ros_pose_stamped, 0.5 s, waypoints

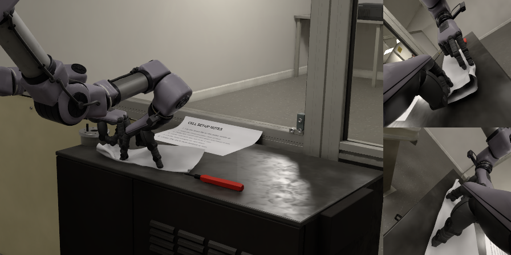R 568 -123 13, 12 3 -99, -10 99 2, 96, tips 15 -12 123, 26 102 126, 5 106 125, -11 40 66, -27 38 60. L 616 -10 12, 14 -39 -91, -31 86 -41, 0, tips 21 -44 80, 20 -48 125, 5 -43 74, -11 -40 66, -27 -38 60. Base. Camera -598 -1224 515, 76 60 -25, 63 -78 1
right_pose: {position: {x: 0.5678, y: -0.1232, z: 0.0135}, orientation: {x: -0.051, y: 0.997, z: 0.013, w: 0.062}}
right_gripper: {position: 0.0960}
right_thumb: {thumb_x: 0.0152, thumb_y: -0.0124, thumb_z: 0.1229}
right_index: {index_x: 0.0256, index_y: 0.1020, index_z: 0.1255}
right_middle: {middle_x: 0.0050, middle_y: 0.1061, middle_z: 0.1255}
right_ring: {ring_x: -0.0113, ring_y: 0.0400, ring_z: 0.0657}
right_little: {little_x: -0.0271, little_y: 0.0378, little_z: 0.0596}
left_pose: {position: {x: 0.6165, y: -0.0103, z: 0.0122}, orientation: {x: -0.168, y: 0.963, z: -0.207, w: 0.037}}
left_gripper: {position: 0.0000}
left_thumb: {thumb_x: 0.0206, thumb_y: -0.0437, thumb_z: 0.0804}
left_index: {index_x: 0.0205, index_y: -0.0479, index_z: 0.1247}
left_middle: {middle_x: 0.0050, middle_y: -0.0432, middle_z: 0.0743}
left_ring: {ring_x: -0.0113, ring_y: -0.0399, ring_z: 0.0663}
left_little: {little_x: -0.0271, little_y: -0.0378, little_z: 0.0599}
base: {forward: 0.0000, left: 0.0000, turn_left: 0.000}

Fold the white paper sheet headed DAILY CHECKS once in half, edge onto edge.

right_pose: {position: {x: 0.5680, y: -0.1210, z: 0.0245}, orientation: {x: -0.029, y: 0.997, z: 0.027, w: 0.061}}
right_thumb: {thumb_x: 0.0151, thumb_y: -0.0121, thumb_z: 0.1230}
right_index: {index_x: 0.0257, index_y: 0.1058, index_z: 0.1240}
right_middle: {middle_x: 0.0050, middle_y: 0.1066, middle_z: 0.1251}
right_ring: {ring_x: -0.0112, ring_y: 0.0400, ring_z: 0.0657}
right_little: {little_x: -0.0270, little_y: 0.0374, little_z: 0.0600}
left_pose: {position: {x: 0.6161, y: -0.0099, z: 0.0121}, orientation: {x: -0.166, y: 0.964, z: -0.205, w: 0.036}}
left_thumb: {thumb_x: 0.0205, thumb_y: -0.0438, thumb_z: 0.0803}
left_index: {index_x: 0.0215, index_y: -0.0545, index_z: 0.1260}
left_middle: {middle_x: 0.0050, middle_y: -0.0432, middle_z: 0.0742}
left_ring: {ring_x: -0.0112, ring_y: -0.0399, ring_z: 0.0662}
left_little: {little_x: -0.0268, little_y: -0.0378, little_z: 0.0598}
base: {forward: 0.0000, left: 0.0002, turn_left: 0.000}
